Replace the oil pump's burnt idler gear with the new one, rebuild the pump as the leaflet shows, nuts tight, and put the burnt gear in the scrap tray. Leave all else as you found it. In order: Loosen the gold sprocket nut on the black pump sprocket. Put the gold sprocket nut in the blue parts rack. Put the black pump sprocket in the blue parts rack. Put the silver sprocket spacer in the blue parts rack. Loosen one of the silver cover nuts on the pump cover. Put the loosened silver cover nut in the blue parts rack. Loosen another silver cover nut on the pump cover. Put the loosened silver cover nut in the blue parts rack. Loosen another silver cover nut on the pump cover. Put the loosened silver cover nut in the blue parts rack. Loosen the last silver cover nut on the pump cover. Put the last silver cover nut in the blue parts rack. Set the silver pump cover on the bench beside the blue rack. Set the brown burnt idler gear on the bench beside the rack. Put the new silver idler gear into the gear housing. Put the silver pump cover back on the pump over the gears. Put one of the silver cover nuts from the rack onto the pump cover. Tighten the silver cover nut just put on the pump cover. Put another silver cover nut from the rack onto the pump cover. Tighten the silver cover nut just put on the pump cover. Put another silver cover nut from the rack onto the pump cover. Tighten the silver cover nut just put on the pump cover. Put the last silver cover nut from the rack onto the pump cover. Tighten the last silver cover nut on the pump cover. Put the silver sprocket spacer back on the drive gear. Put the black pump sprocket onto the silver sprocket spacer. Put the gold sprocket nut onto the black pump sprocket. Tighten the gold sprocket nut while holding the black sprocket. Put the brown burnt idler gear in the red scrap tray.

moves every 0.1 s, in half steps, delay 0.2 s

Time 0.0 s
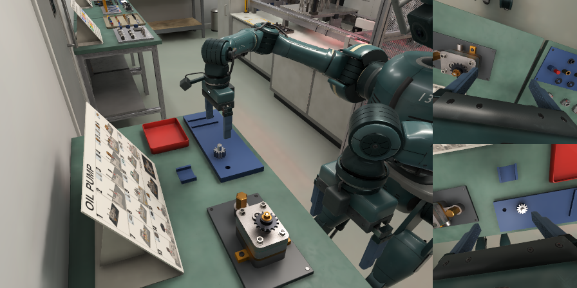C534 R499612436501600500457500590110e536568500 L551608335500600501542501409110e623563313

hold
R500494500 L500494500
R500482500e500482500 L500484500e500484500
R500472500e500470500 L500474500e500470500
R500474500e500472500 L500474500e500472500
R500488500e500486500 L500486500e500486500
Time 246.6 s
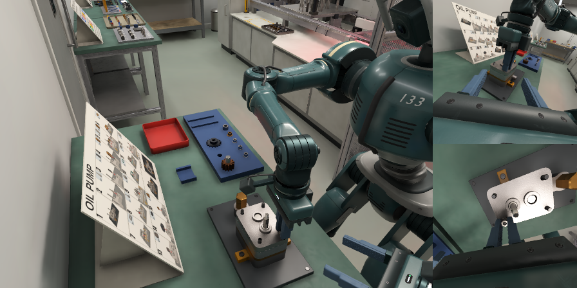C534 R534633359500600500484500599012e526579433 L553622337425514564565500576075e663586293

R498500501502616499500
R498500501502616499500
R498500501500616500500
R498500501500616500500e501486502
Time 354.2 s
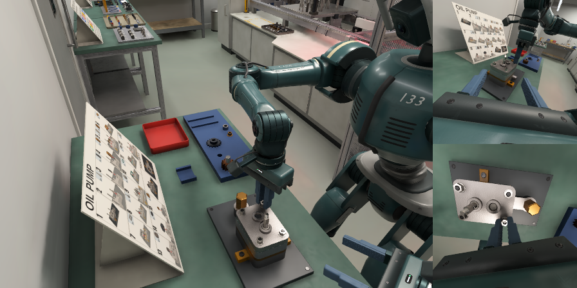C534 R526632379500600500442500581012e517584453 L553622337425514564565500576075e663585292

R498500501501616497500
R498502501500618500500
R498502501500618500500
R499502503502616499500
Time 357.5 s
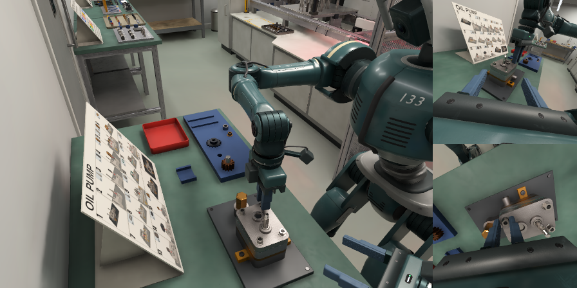C534 R526632379500600500534500406019e517583454 L553622337425514564565500576075e663586292

R500500500500388500500
R500500500498390501500
R500500500498388501500
R500502500501388502500
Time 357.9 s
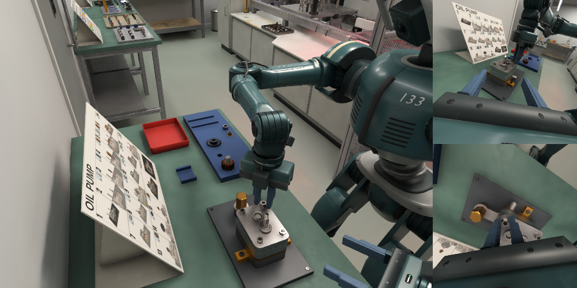C534 R526632380500600500594500465019e517583453 L553622337425514564565500576075e663586292

R500502500501386502500
R500500500500388500500
R500500500500388500500
R500500500498388501500
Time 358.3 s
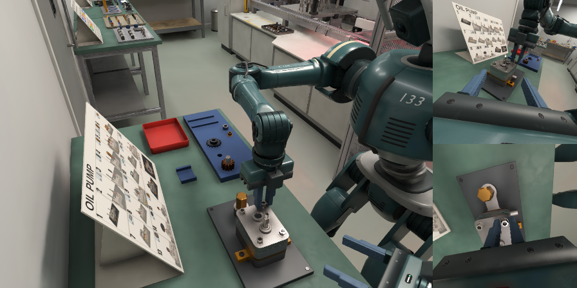C534 R526632379500600500587500549019e517584453 L553622337425514564565500576075e663586292

R500500500498388501500
R500500500501388502500
R500500500501388502500
R500500500500388500500
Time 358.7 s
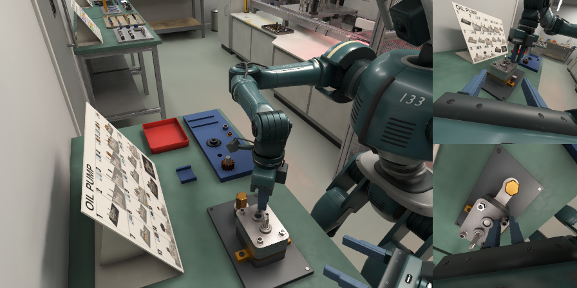C534 R526632379500600499520501598019e517584454 L553622337425514564565500576075e663586292

R500500500500388500500
R500500500501388502500
R500500500499396503500
R500500500500430500500
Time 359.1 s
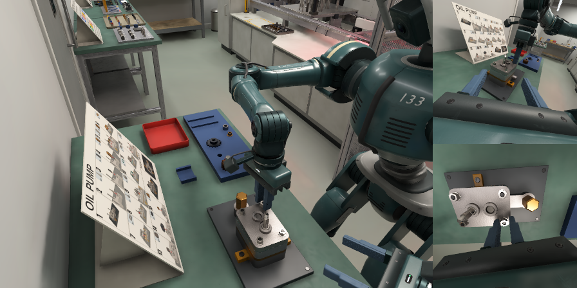C534 R526632379501600500438500579019e517584453 L553622337425514564565500576075e663586292

R500500500500468500487
R502500499500490500500
R500500500
hold
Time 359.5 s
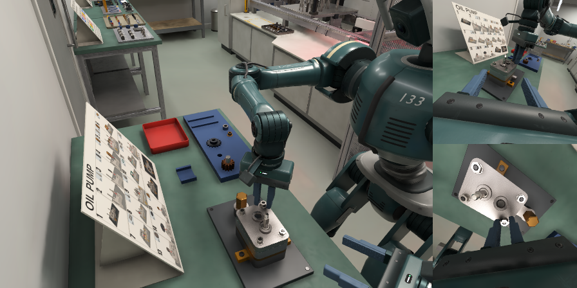C534 R526632379500600500407500535015e517584453 L553622337425514564565500576075e663586292

R500500500500508500500
R500500500500550500500
R500500500500594500500
R500500500500612500500
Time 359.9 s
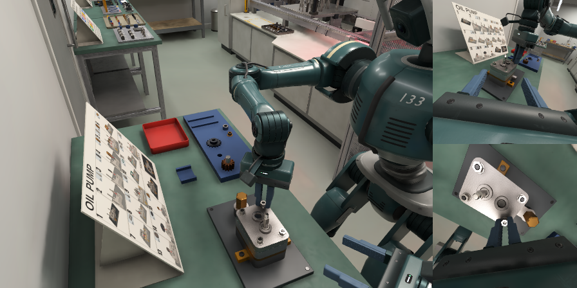C534 R526632379500600500407500537012e517584453 L553622337425514564565500576075e663586292

R498500501499616498500
R498500501499616498500
R498500501501616497500
R498500501501616497500
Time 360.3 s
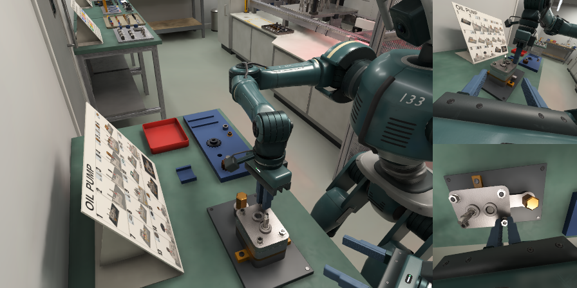C534 R526632379500600500472500596012e517584453 L553622337425514564565500576075e663586292

R498500501500618500500
R498500501500618500500
R499500503500616500500
R499500503502616499500
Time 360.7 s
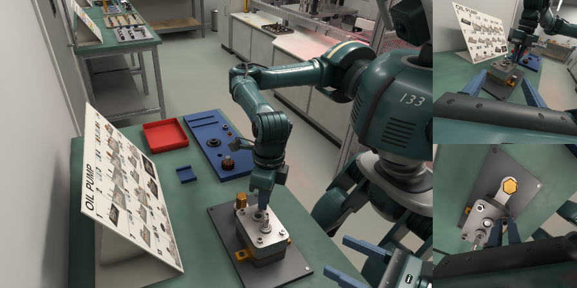C534 R526632379500600500547500588012e517584453 L553622337425514564565500576075e663586292

R499500503501618497500
R499500503499616498500
R499500503500616500500
R499500503502616499500
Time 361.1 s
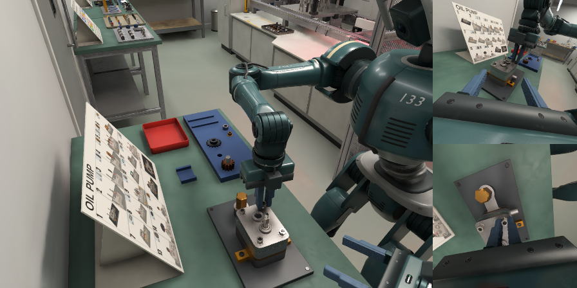C534 R526633379500600500598500518012e517584453 L553622337425514564565500576075e663586292

R499500503501616497500
R501500502501616497500
R501500502501616497500
R501500502502616499500
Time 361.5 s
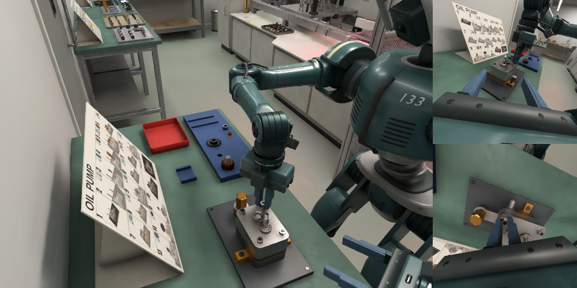C534 R526633379500600499576500435012e517584453 L553622337425514564565500576075e663586292

R501500502502616499500e501492497
R501500502501616497500
R501500502499614498500
R501500502499604498500
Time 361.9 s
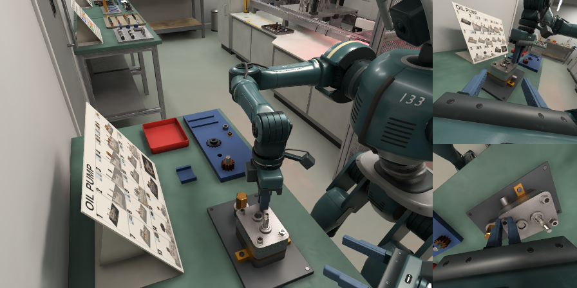C534 R526633379500600500497500400012e517584453 L553622337425514564565500576075e663586293

R501500502501584497510
R500500500502548499507
R500500500500516500500
hold
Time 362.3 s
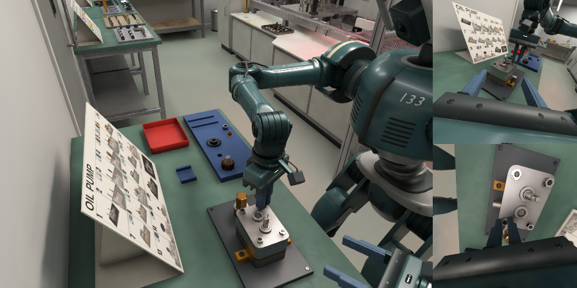C534 R526633380500600500425500434022e517584453 L553622337425514564565500576075e663586292

hold
hold
R501500497500452500500
R500500500500404500500
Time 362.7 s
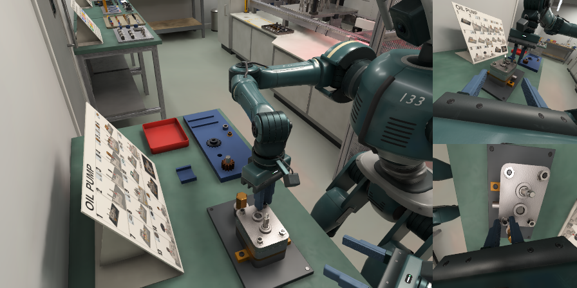C534 R526633380500600500423500436019e517584453 L553622337425514564565500576075e663586292

R500500500501388502500
R500500500499388503500
R500500500498388501500
R500500500500388500500
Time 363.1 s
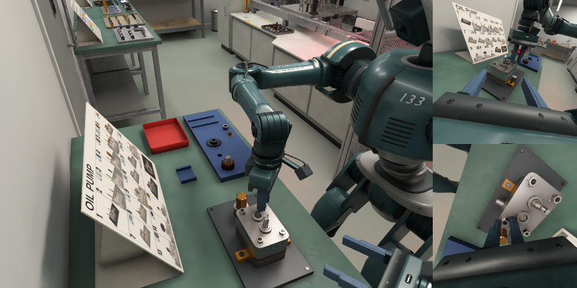C534 R526633379500600500471500404019e517584453 L553622337425514564565500576075e663586292

R500500500501388502500
R500500500499388503500
R500500500498388501500
R500500500500388500500
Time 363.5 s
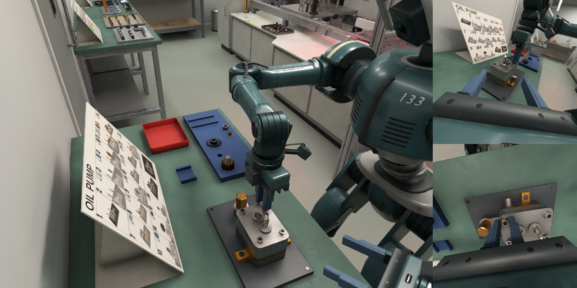C534 R526633379500600500553500415019e517584453 L553622337425514564565500576075e663586292

R500500500501386502500
R500500500501388502500
R500500500500388500500
R500500500500388500500
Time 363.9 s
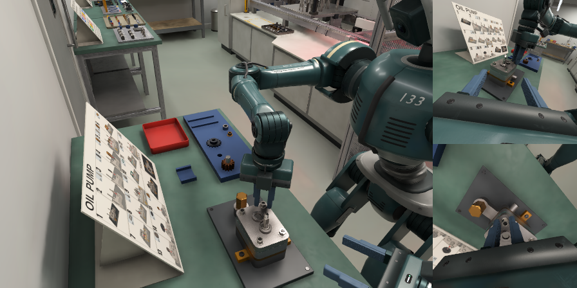C534 R526633379500600500599500486019e517584453 L553622337425514564565500576075e663586292

R500500500498388501500
R500500500498388501500
R500500500501388502500
R500500500501390502500
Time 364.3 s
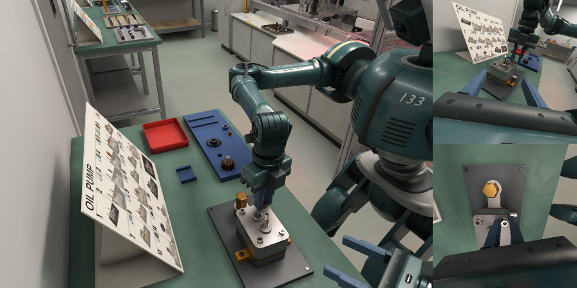C534 R526633379500600500575500566019e517584453 L553622337425514564565500576075e663585292

R500500500500388500500
R500500500500388500500
R500500500498388501500
R500500500499388503500
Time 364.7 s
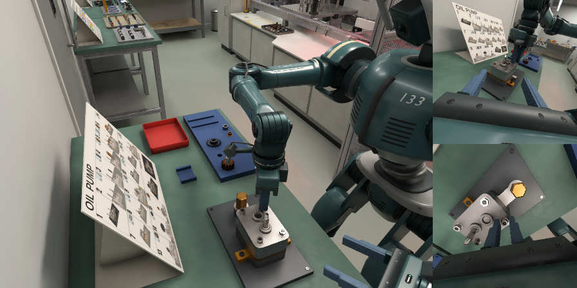C534 R526633379500600500487500599019e517584453 L553622337425514564565500576075e663585292

R500500500501388502500
R500500500501396502500
R500500500500430500500
R500500500500468500487
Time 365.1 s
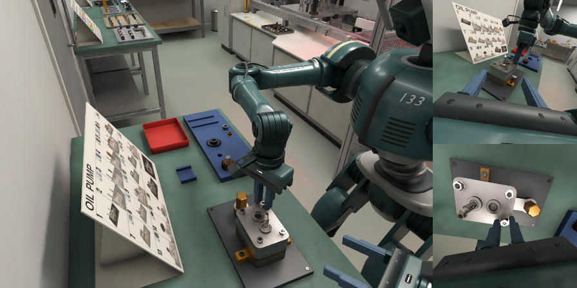C534 R526633379500600500423500564019e517584453 L553622337425514564565500576075e663585292

R500500500500490500500
hold
hold
R500500500500510500500
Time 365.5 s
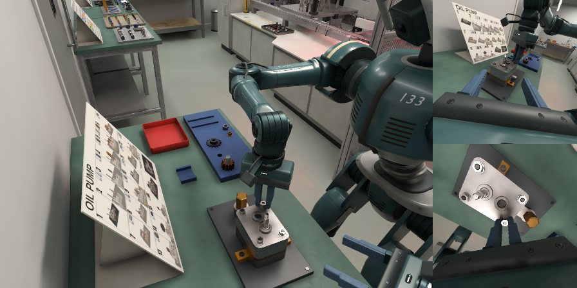C534 R526633379500600500406500534014e517584453 L553622337425514564565500576075e663586292

R500500500500550500500
R500500500500594500500
R500500500501612497500
R498500501501614497500
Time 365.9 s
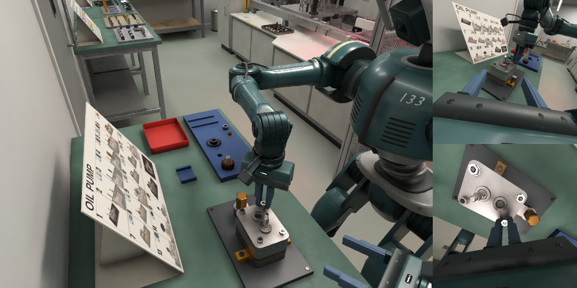C534 R526633379500600500413500549012e517584453 L553622337425514564565500576075e663586292

R498500501500616500500
R498500501500618500500
R498500501500616500500
R498500501499616498500
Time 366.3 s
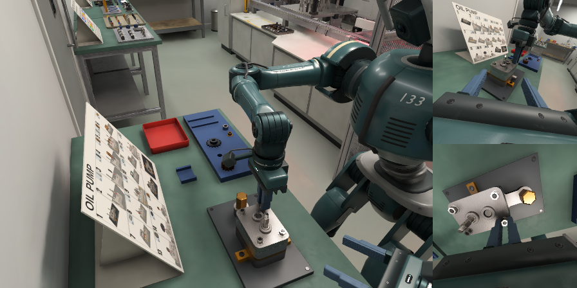C534 R526633379500600500482500598012e517584453 L553622337425514564565500576075e663586292

R498500501499616498500
R499500503502616499500
R499500503502616499500
R499500503502616499500
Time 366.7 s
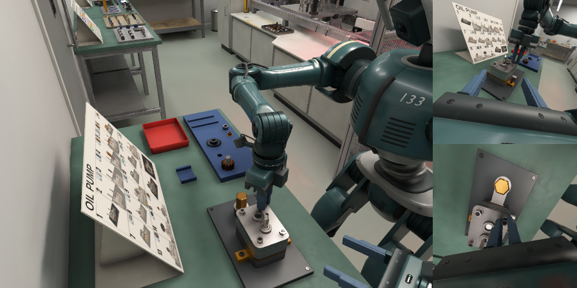C534 R526633379500600500566500575012e517584453 L553622337425514564565500576075e663585292

R499500503499616498500
R499500503499616498500
R499500503502616499500
R499500503502618499500
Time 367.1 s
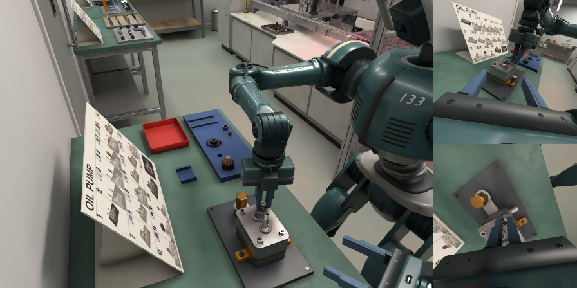C534 R526633379500600499600500496012e517584453 L553622337425514564565500576075e663585292

R501500502501618497500
R501500502501616497500
R501500502501616497500
R501500502502616499500e501494502
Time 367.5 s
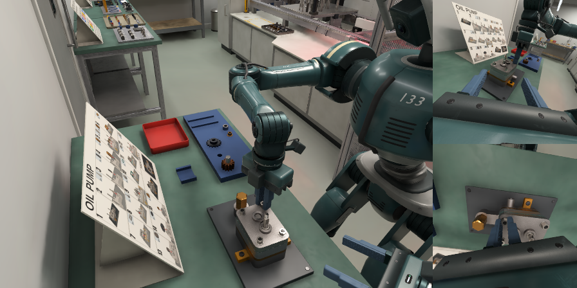C534 R526633379500600500559500419012e517585453 L553622337425514564565500576075e663585292

R501500502502616499500
R501500502501614497500
R501500502499602498500
R501500502500584500510
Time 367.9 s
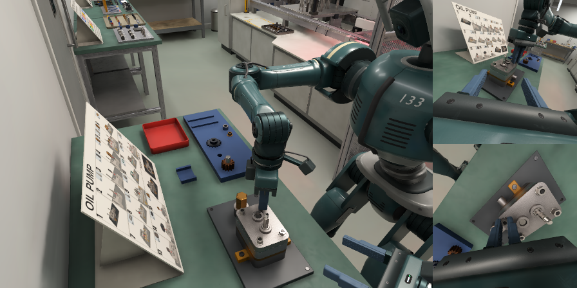C534 R526633379500600500474500403012e517584453 L553622337425514564565500576075e663586293

R500500500502548499507
R500500500500516500500
hold
R500500500
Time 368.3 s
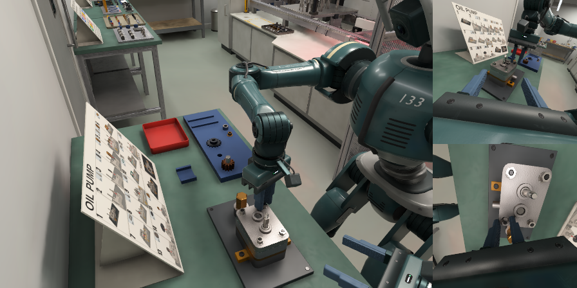C534 R526633379500600500424500435019e518584453 L553622337425514564565500576075e664586293

hold
hold
R500500500500452500500
R500500500500404500500
R500500500500388500500
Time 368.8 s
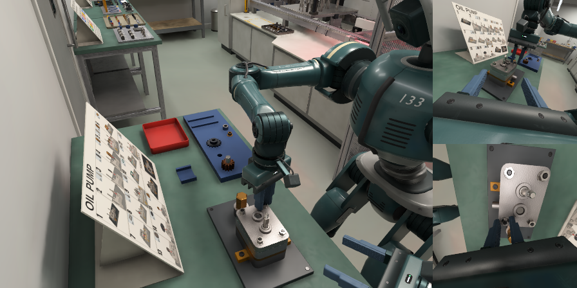C534 R526633379500600500426500432019e517584453 L553622337425514564565500576075e664586293

R500500500500386500500
R500500500501386502500
R500500500499390503500
R500500500498388501500
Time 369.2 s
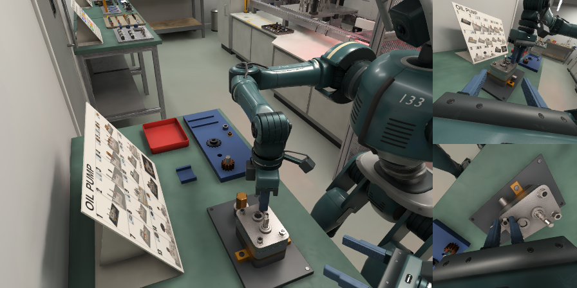C534 R526633379500600500503500400019e517584453 L553622337425514564565500576075e664586293

R500500500500388500500
R500500500501386502500
R500500500501386502500
R500500500500390500500
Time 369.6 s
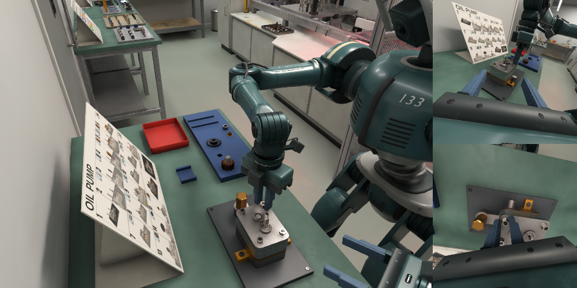C534 R526633379500600500578500437019e517584453 L553622337425514564565500576075e664586293

R500500500500388500500
R500500500498388501500
R500500500498388501500
R500500500500388500500
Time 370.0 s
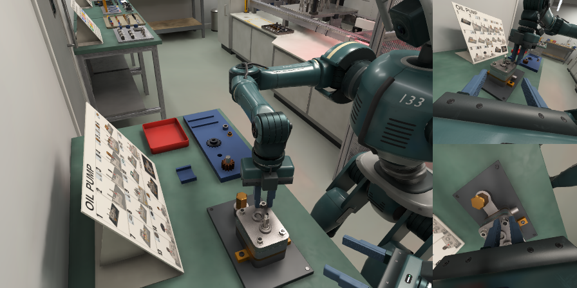C534 R526633379500600500598500518019e518584453 L553622337425514564565500576075e664586293

R500500500501388502500
R500500500501388502500
R500500500500388500500
R500500500500388500500
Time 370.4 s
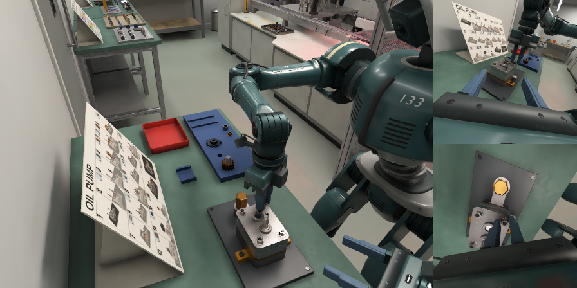C534 R526633379500600500550500587019e517584453 L553622337425514564565500576075e664586293

R500500500498388501500
R500500500498388501500
R500500500501386502500
R500500500501388502500
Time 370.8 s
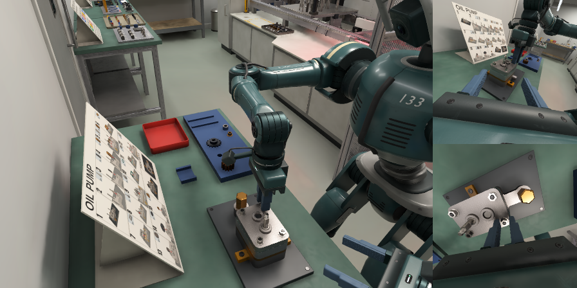C534 R526633379500600500467501594019e517584453 L553622337425514564565500576075e664586293

R500500500501394502500
R500500500500430500500
R500500500500470500487
R500500500500490500500
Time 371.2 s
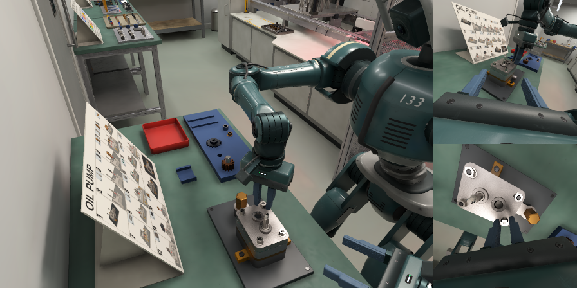C534 R526633379500600500409500542019e517584453 L553622337425514564565500576075e664586293

hold
hold
hold
hold
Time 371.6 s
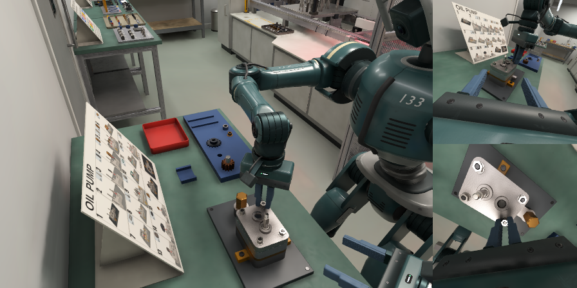C534 R526633379500600500406500535012e517585453 L553622337425514564565500576075e664586293

R500500500500550500500
R500500500500598500500
R500500500500614500500
R498500501499616498500
R498500501499616498500
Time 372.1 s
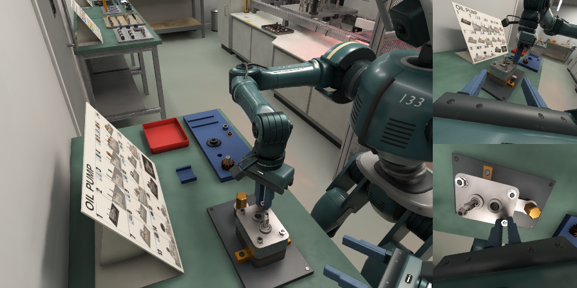C534 R526633379500600500433500574012e517584453 L553622337425514564565500576075e664586293

R498500501499616498500
R498500501502616499500
R498500501502616499500
R498500501500616500500
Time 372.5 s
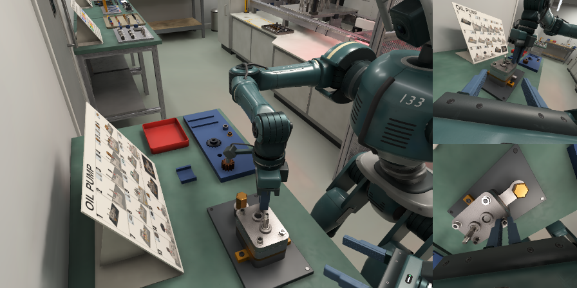C534 R526633379500600500516500599012e517585453 L553622337425514564565500576075e664586293

R499500503500618500500
R499500503499616498500
R499500503499616498500
R499500503502616499500
